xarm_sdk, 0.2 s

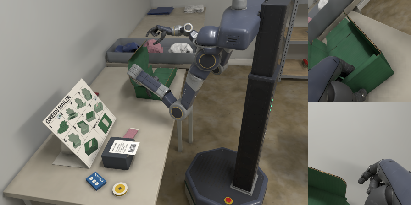R 585 -138 273, 54 62 -58, 65 14 75, 33, tips 15 14 125, 15 80 125, 6 44 73, -10 41 62, -22 40 58. L 463 111 33, 0 0 -100, -16 99 -1, 3, tips 16 -45 121, 20 -64 125, 4 -63 125, -13 -62 121, -27 -63 108. Base. Camera -253 1123 812, 47 -69 -56, -85 -52 -8
right.set_servo_cartesian([585.4, -138.2, 273.2, 127.5, -19.0, 124.8])
right.set_gripper_position(290)
right.move_thumb(14.6, 14.1, 124.5)
right.move_index(15.2, 79.9, 125.1)
right.move_middle(6.4, 43.8, 73.2)
right.move_ring(-10.1, 40.9, 61.9)
right.move_little(-22.0, 39.9, 57.6)
left.set_servo_cartesian([462.5, 110.6, 32.6, -179.7, 0.1, -171.0])
left.set_gripper_position(28)
left.move_thumb(16.4, -45.4, 121.2)
left.move_index(20.4, -63.8, 125.0)
left.move_middle(4.4, -63.3, 124.6)
left.move_ring(-12.8, -62.5, 120.7)
left.move_little(-27.1, -62.8, 108.4)
base.move(0.0, 0.0, 0.0)

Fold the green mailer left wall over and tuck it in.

right.set_servo_cartesian([582.1, -146.7, 257.3, 132.9, -18.6, 123.6])
right.set_gripper_position(288)
right.move_thumb(14.6, 14.2, 124.5)
right.move_index(15.1, 80.0, 125.0)
right.move_middle(6.4, 43.9, 73.6)
right.move_ring(-10.2, 41.1, 63.2)
right.move_little(-21.8, 39.9, 57.9)
left.set_servo_cartesian([452.4, 129.9, 27.1, -180.1, -0.3, -170.0])
left.set_gripper_position(3)
left.move_thumb(18.4, -69.0, 107.9)
left.move_index(20.0, -45.0, 118.0)
left.move_middle(4.2, -55.6, 121.9)
left.move_ring(-12.5, -59.4, 119.9)
left.move_little(-27.2, -62.6, 108.4)
base.move(-0.2, 0.0, 0.0)
